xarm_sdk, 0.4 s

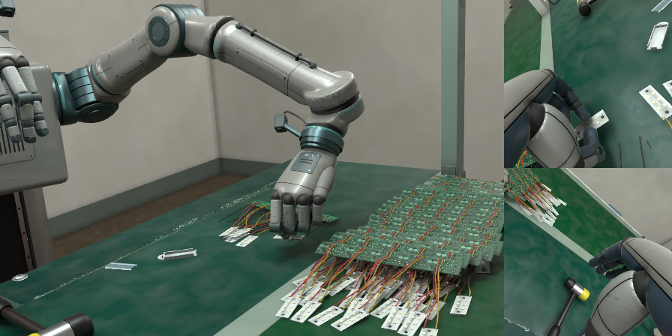R 553 0 230, 0 0 -100, 93 36 0, 93, tips 15 -10 122, 21 103 119, 4 105 123, -13 105 119, -28 101 98. L 625 342 17, -9 -5 -100, -51 86 0, 0, tips 18 -35 105, 19 -59 105, 7 -32 78, -8 -29 70, -17 -31 62. Camera 1302 -70 331, -86 45 -25, 48 87 -8
right.set_servo_cartesian([552.7, 0.5, 229.9, 180.0, 0.0, 111.2])
right.set_gripper_position(850)
right.move_thumb(14.8, -9.8, 122.0)
right.move_index(21.3, 103.4, 119.1)
right.move_middle(3.9, 104.9, 122.9)
right.move_ring(-12.6, 105.4, 119.5)
right.move_little(-28.4, 101.5, 98.4)
left.set_servo_cartesian([624.6, 341.6, 16.7, 179.8, -5.7, -149.3])
left.set_gripper_position(0)
left.move_thumb(18.3, -34.7, 104.5)
left.move_index(18.6, -59.4, 104.7)
left.move_middle(6.7, -32.4, 77.9)
left.move_ring(-7.9, -29.2, 70.1)
left.move_little(-16.8, -30.8, 61.6)

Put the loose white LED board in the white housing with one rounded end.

right.set_servo_cartesian([552.2, 0.0, 230.2, 179.9, 0.0, 111.1])
left.set_servo_cartesian([594.4, 293.6, 41.3, 179.9, -5.6, -132.9])
left.set_gripper_position(4)
left.move_thumb(18.5, -38.7, 101.9)
left.move_index(20.0, -54.0, 102.1)
left.move_middle(6.7, -32.0, 73.6)
left.move_ring(-7.8, -28.9, 66.0)
left.move_little(-15.9, -30.9, 59.6)
